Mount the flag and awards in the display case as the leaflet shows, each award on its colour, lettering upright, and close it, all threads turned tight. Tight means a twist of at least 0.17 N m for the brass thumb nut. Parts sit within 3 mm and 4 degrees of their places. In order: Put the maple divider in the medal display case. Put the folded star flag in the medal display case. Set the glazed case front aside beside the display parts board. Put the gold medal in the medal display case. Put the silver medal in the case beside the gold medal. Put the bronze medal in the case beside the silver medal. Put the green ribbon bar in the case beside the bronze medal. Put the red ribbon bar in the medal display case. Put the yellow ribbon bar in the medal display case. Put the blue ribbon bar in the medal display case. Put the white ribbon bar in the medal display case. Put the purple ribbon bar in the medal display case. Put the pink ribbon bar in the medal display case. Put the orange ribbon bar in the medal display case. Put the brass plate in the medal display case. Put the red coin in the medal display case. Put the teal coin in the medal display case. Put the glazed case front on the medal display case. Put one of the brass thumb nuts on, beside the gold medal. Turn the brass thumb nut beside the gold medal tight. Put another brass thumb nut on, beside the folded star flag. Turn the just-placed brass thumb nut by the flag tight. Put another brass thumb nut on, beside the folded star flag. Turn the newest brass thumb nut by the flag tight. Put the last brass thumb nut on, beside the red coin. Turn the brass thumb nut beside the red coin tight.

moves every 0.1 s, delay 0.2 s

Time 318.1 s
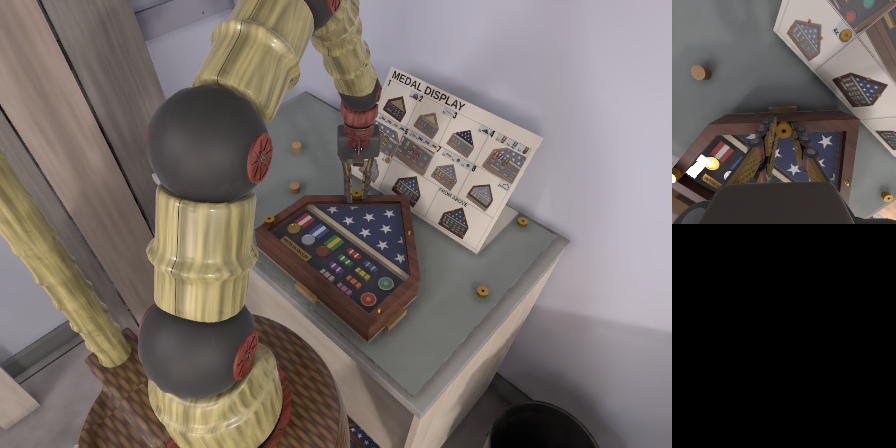C548 R510700457500600500599500490023e485555389

R499498498501564501500
R499498499500564501500
R500498499500565501500
R500498499500565501500
R500498499501565500500
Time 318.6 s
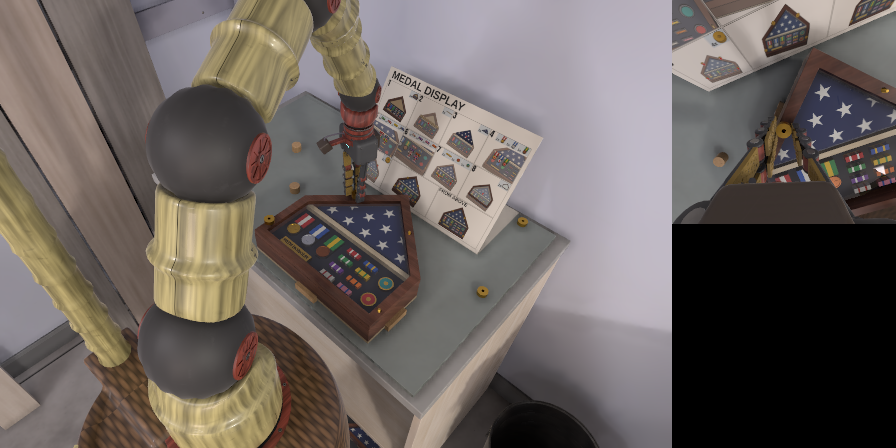C548 R510700457500600500534500406023e485555389

R500498498501564500500
R500498498501564500500
R500498498500564501500
R500498498500565501500
R500498498500565500500
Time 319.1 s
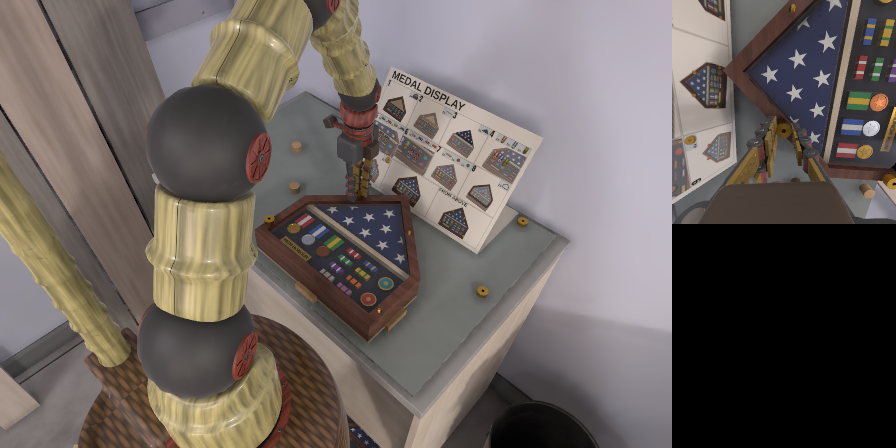C548 R510700458500600500430500429023e485555389

R500498498500551500510
R500498498500527500508
hold
hold
hold
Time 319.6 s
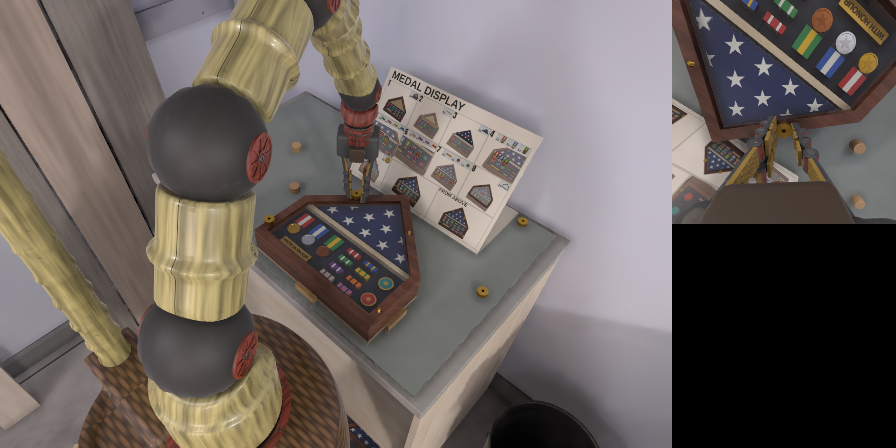C548 R510700458500600500401500510023e486555389

hold
R500499499500486500500
R500499499500463500500
R500498499500444500500
R500498498500437500500
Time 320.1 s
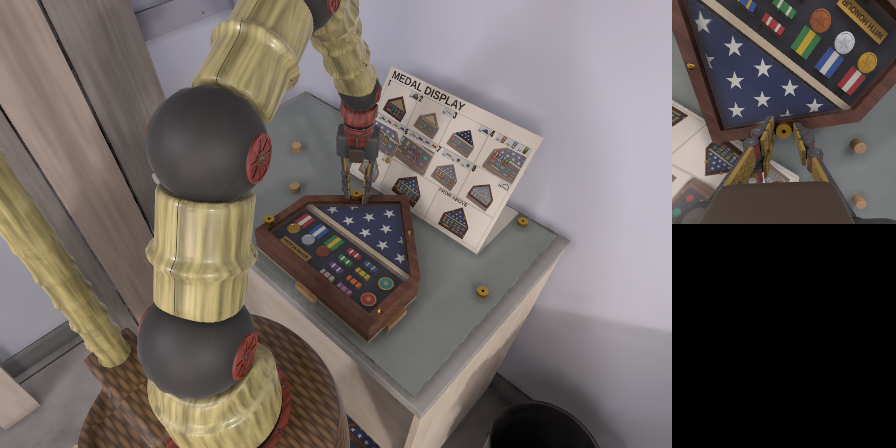C548 R510700457500600500400500507031e486555389

R500498498500436500500
R500498498500435500500
R500498499500435500500
R500498499500435500500
R500498498500436500500
